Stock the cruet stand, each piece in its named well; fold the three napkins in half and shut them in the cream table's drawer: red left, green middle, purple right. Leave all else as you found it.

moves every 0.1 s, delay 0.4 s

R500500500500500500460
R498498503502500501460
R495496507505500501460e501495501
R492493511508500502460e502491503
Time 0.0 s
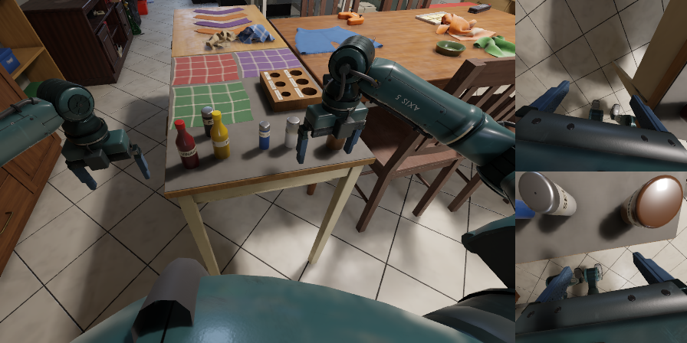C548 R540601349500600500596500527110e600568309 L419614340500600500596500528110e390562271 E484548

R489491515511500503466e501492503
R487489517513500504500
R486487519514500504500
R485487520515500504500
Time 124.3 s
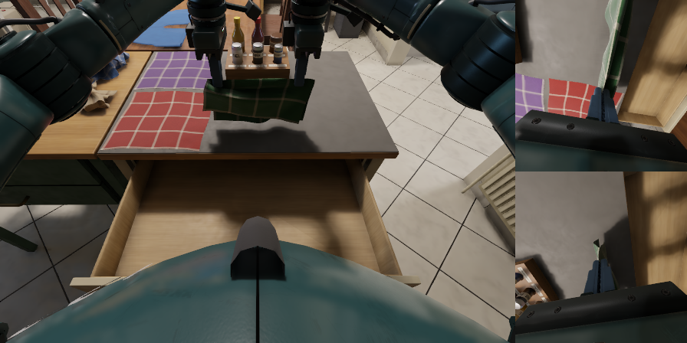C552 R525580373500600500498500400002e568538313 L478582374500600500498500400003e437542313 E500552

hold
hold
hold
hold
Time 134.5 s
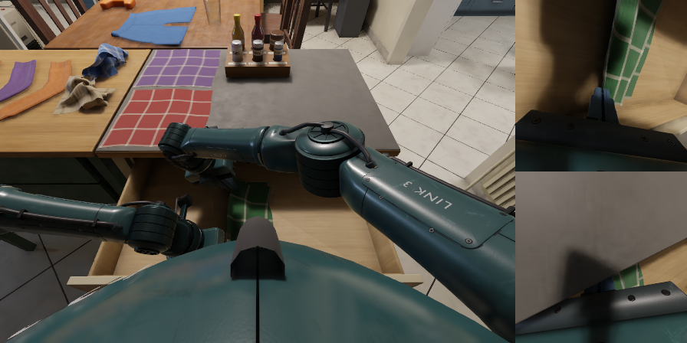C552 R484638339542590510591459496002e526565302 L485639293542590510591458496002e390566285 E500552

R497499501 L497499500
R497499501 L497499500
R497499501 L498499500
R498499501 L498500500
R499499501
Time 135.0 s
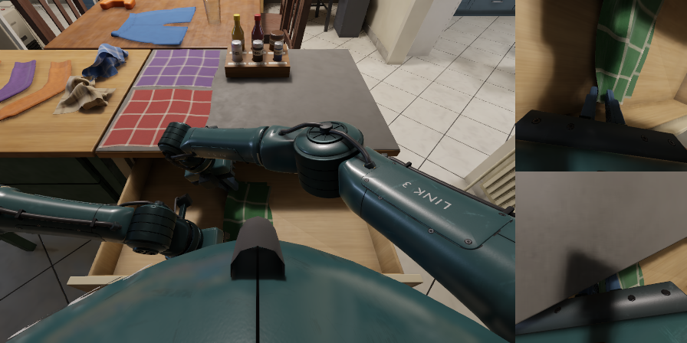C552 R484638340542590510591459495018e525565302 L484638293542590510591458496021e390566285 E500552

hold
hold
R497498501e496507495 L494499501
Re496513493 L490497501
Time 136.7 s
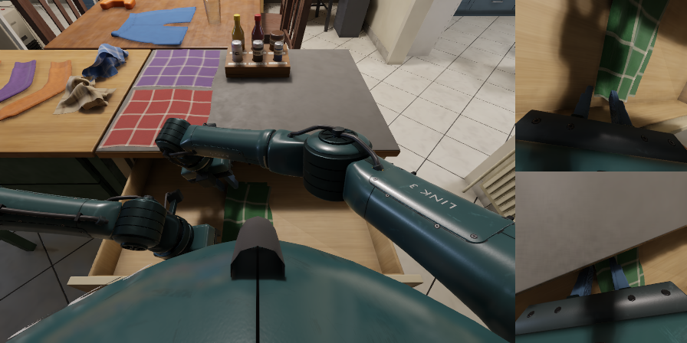C552 R482634338537593510593464496030e529568303 L479635293537593509593463497030e387562284 E500552

R501481499499500507500 L493481501498500508500
R502481500498500506500 L491481501498500506500
R502479500497500505500 L489480501498500505500
R502479501497500504500 L489480501498500504500
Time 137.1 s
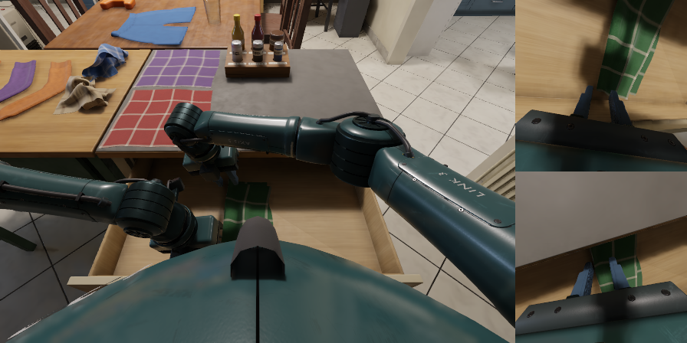C552 R482628337523597510597477498030e541566308 L477627293522597508597478498030e392558290 E500552

R502479501497499504500 L489480501498500504500
R502480501498499505500 L489480501499500505500
R503480501498500505500 L489480501499500505500
R503480501497500504500 L489480501498499504500
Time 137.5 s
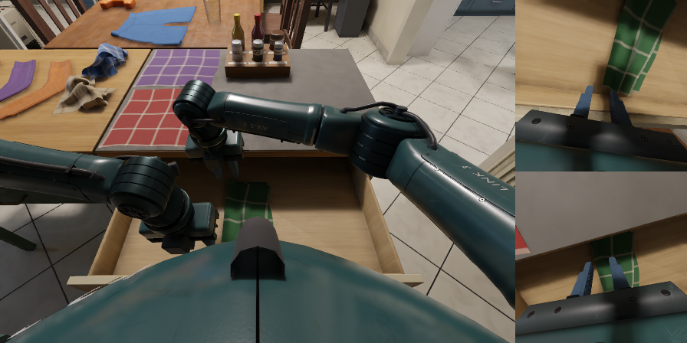C552 R483618337513599507599487498030e547564310 L473618293513599505599488499030e392551293 E500552

R502481501497500503500 L490482501498499504500
R501484500498500503500 L492485501498500504500
R501488500498500503500 L494488501499500503500
R501491500 L495491501499500502500
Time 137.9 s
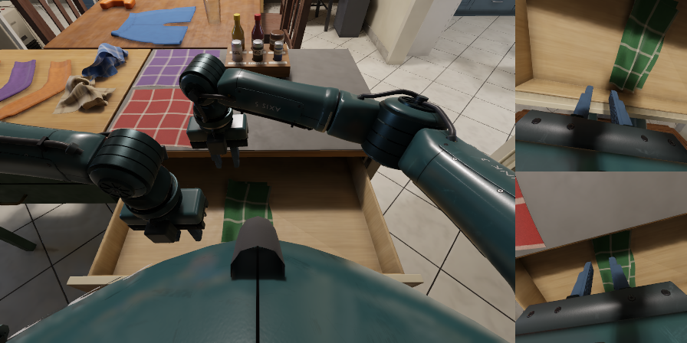C552 R484609337506600504600494499030e552561311 L468609293506600503600494499030e391545292 E500552

R501495501 L497496500
L499499500e500495500
Re500503499
hold
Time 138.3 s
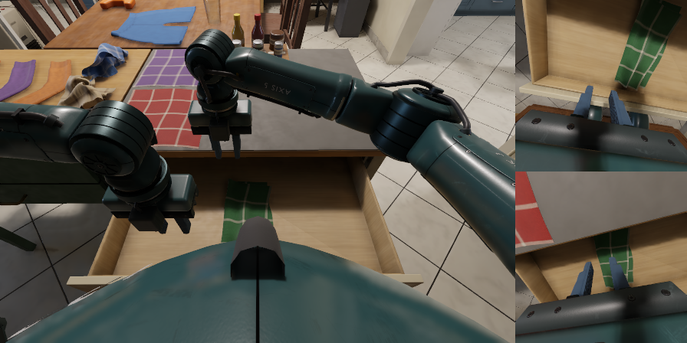C552 R485602338501600500600499500030e554558312 L465602294501600500600499500030e390540291 E500552

hold
R502498501500503501531 L502500501501504500530
R506498503500507501500 L504501502501508500500
R510499505500511500500 L505502502500512500500
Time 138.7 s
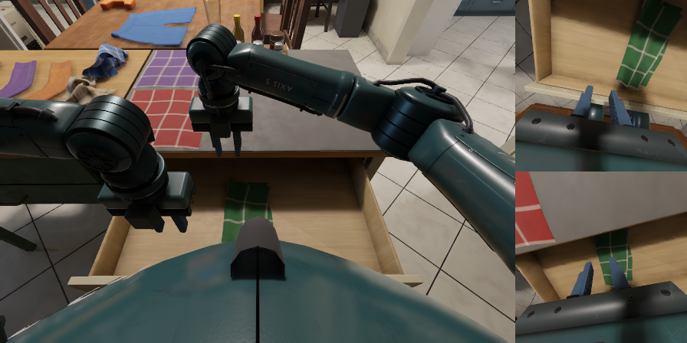C552 R485601338501600500600499500030e554558312 L464601294500600500600500500030e389539291 E500552

R512499506500513500500e510495501 L505503502499514500500
R513498506500515500500e512491502 L506503503500516500500
R514497506500516500500e512493502 L508503503500518500500
R514497506500516500500 L508504504500518500500
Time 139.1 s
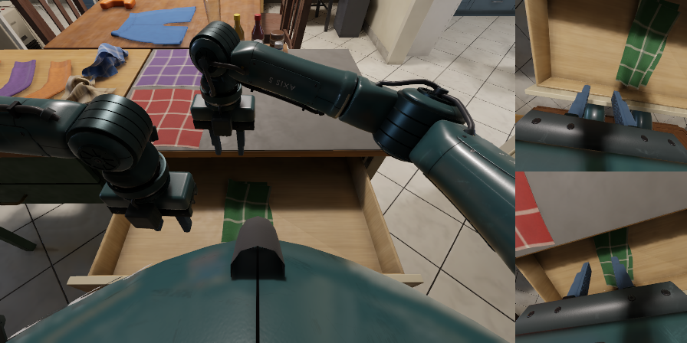C552 R486600338500600500600500495043e555558312 L465601294500600501600500494045e390539292 E500552

R515498507500517500500 L507503504500518500500
R514498507500517500500 L507503503500518500500
R514498506500516500500 L507504503501518500500
R515497506500516500500 L507504503501518500500
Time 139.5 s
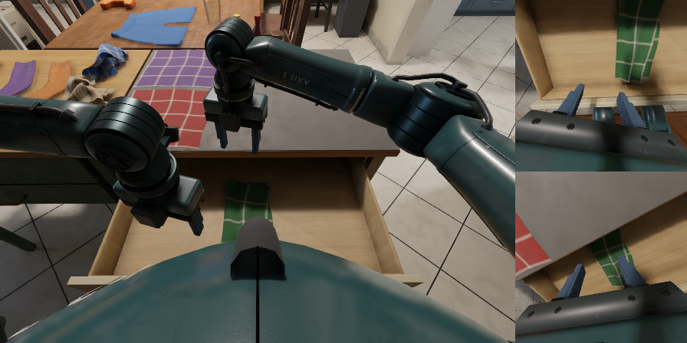C552 R492599341500600500596500473061e560556313 L467603295500600500596500470060e393540294 E500552

R515497507500516500500 L507504503500518500500e508498506
R514497507500516500500 L508505503500517500500
R514498507500516500500 L508507504500517500500
R514498507500516500500 L508508503500518500500
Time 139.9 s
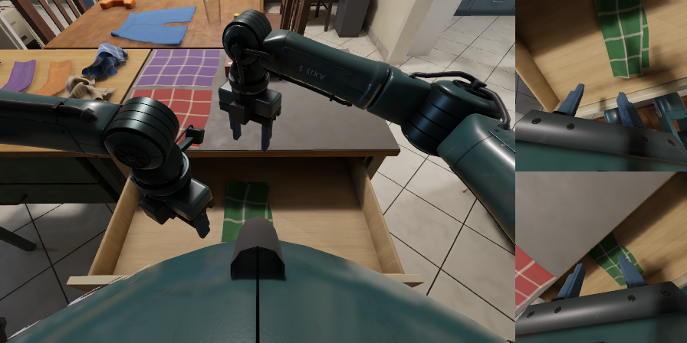C552 R498598344500600500586500449061e565556312 L470604297500600500584500445060e396541297 E500552

R515497507500517500500e511492500 L507508503500518500500
R515497507500517500500e511491500 L507509503500518500500
R514497508500516500500 L508510503500518500500
R514498508500516500500 L508512503500518499500
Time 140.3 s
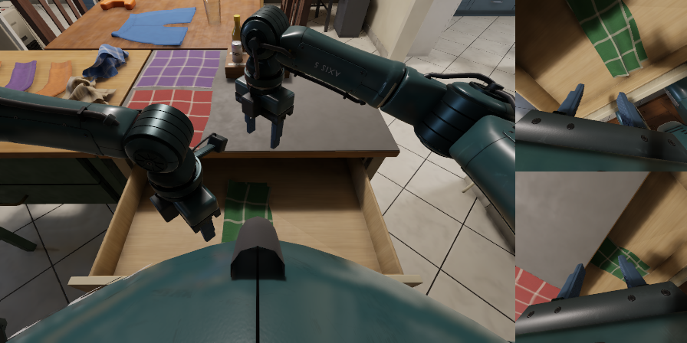C552 R505598347500600500571500430061e570556312 L474607299500600500566501425060e400542300 E500552

R515497507500516500500 L508514503500517499500
R515497507500516500500 L508516504500518500500
R514497507500516500500 L508518504500518500500
R514497507500516500500 L508524503500517500500
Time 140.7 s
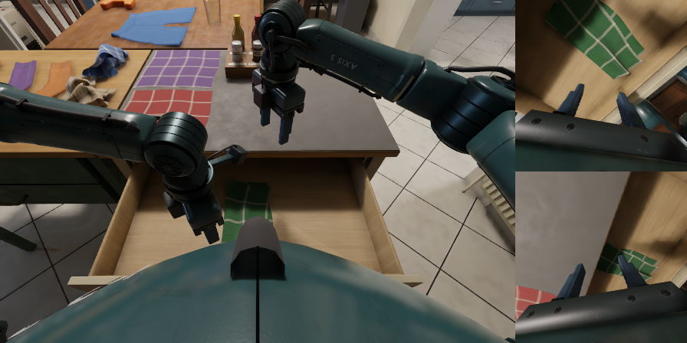C552 R511597350500600500551500414061e574554311 L477611300500600500542500409060e404543302 E500552

R514497507500516500500 L507530502500516500500
R513498506500515500500 L505532501500510500500e510514503
R511499505500513500500 L502531501501504500500e507514501
R508499504500509500500 L501526500e504513500
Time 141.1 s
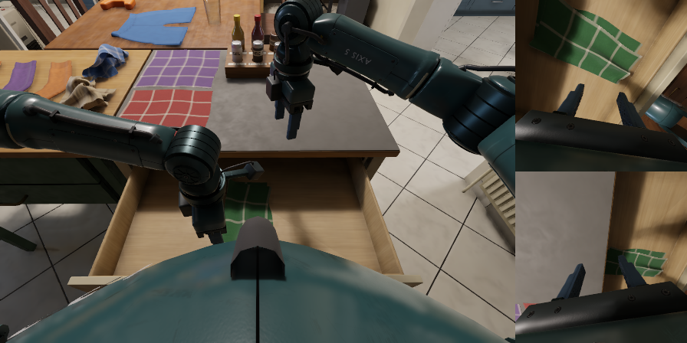C552 R517595354499600500528500404061e578554310 L481618302500600500516500401060e408547304 E500552

R506499503500507500500 L500520500
R504499501 L500510500500500500500
hold
hold
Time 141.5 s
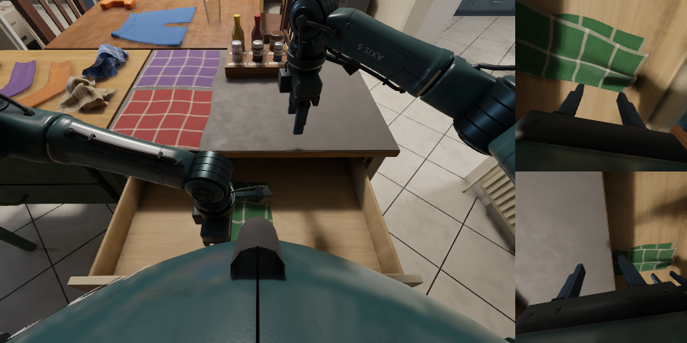C552 R523594356499600500506500400061e581553310 L483632302500600500500500400060e412554305 E500552

hold
L500501500
L500503500
L500505500
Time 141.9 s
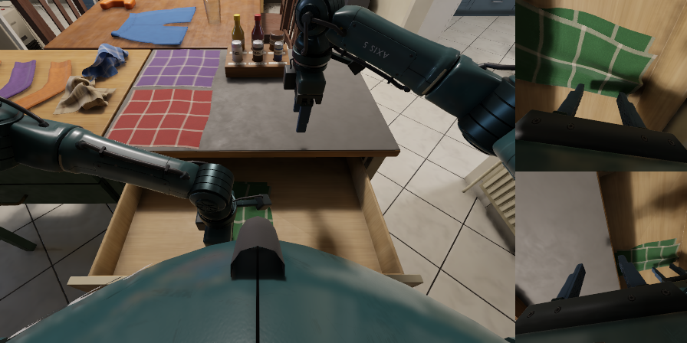C552 R525594357499600500500500400061e582553309 L483637302500600500500500400060e413556305 E500552

L500506500
L500506500
L500506500
L500506500
L500506500
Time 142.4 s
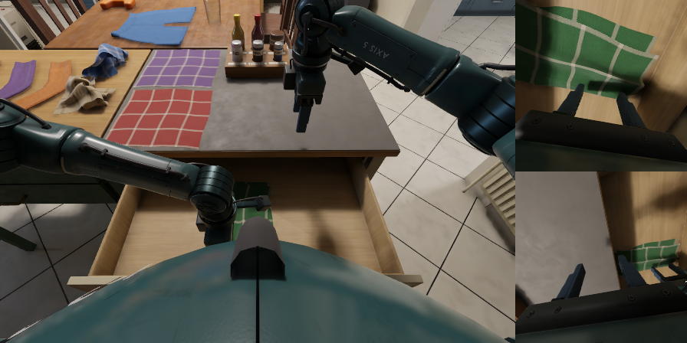C552 R525594357499600500500500400061e582553309 L483638302500600500500500400060e413557305 E500552

L500505500
L499505500
L499506500
L500500500
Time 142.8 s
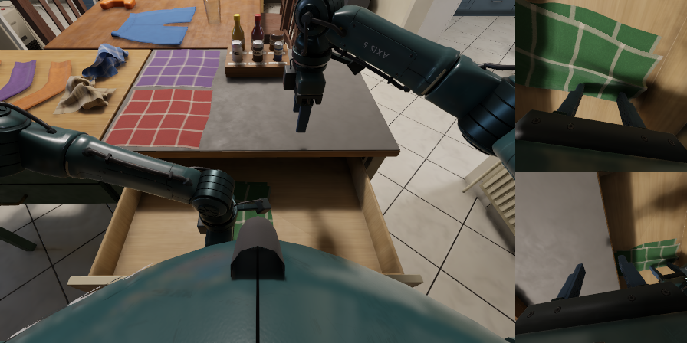C552 R525594357499600500500500400061e582553309 L483641302500600500500500400060e413559305 E500552

hold
hold
hold
hold
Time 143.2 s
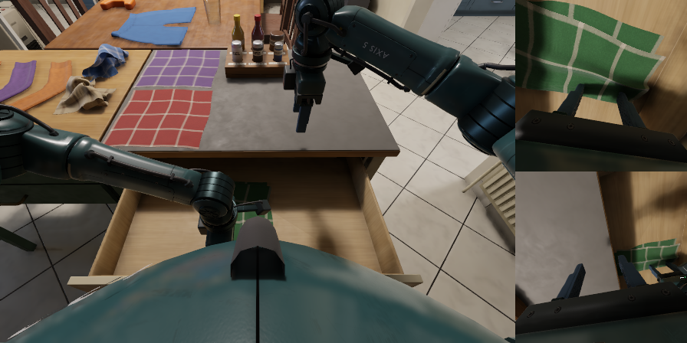C552 R525594357499600500500500400061e582553310 L483642302500600500500500400060e413559305 E500552

hold
L500499501
L503497501
L509497501
L515499501
L519500501
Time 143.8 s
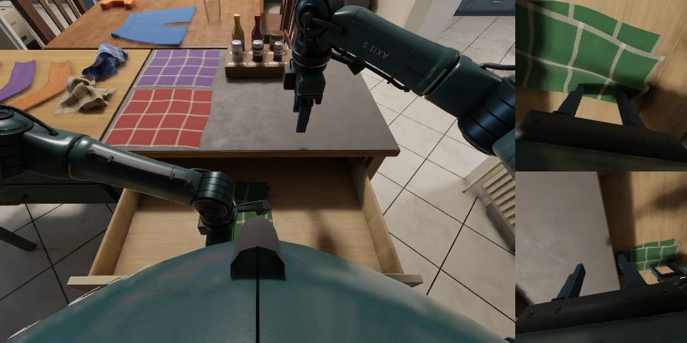C552 R525594357499600500500500400061e582553309 L483642302500600500500500400060e414559305 E500552

L520500501
L521500501
L521500502
L521500502
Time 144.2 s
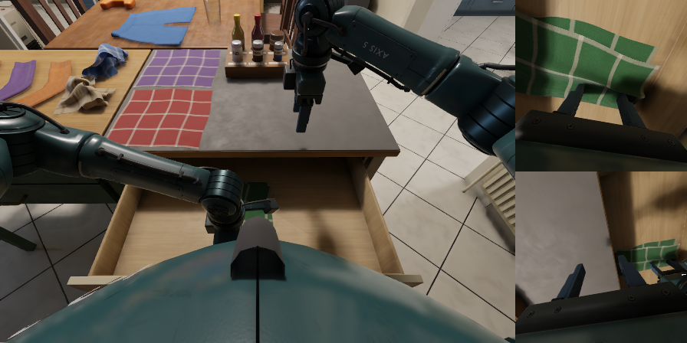C552 R525594357499600500500500400061e582553309 L488641303500600500500500400060e417560306 E500552

L520500501
L519499501
L518499501
L511500501
